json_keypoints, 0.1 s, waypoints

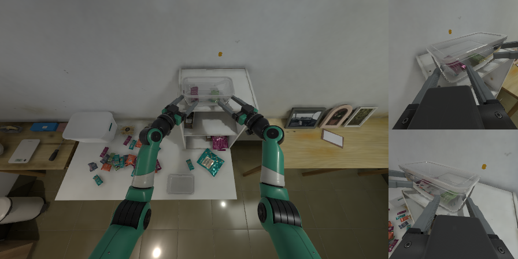R 647 -147 644, 82 52 -23, 53 -85 -1, 61. L 646 26 645, 83 -50 -23, -52 -86 1, 62. Base. Head 0 63. Camera 263 0 1108, 46 0 -89, 0 -100 0
{"right": {"points": [548.4, -209.3, 671.4, 625.8, -112.6, 644.4, 668.9, -181.5, 643.8]}, "left": {"points": [545.9, 86.5, 672.6, 624.6, -9.1, 645.5, 667.1, 61.3, 645.1]}, "base": [0.0, 0.0, 0.000], "head": [0.000, 1.098]}

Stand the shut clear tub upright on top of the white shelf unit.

{"right": {"points": [550.2, -203.4, 670.9, 626.5, -106.9, 643.2, 669.1, -171.7, 643.2]}, "left": {"points": [545.7, 80.9, 673.2, 623.6, -14.5, 646.1, 664.9, 50.9, 645.1]}, "base": [9.2, -4.5, 0.000]}
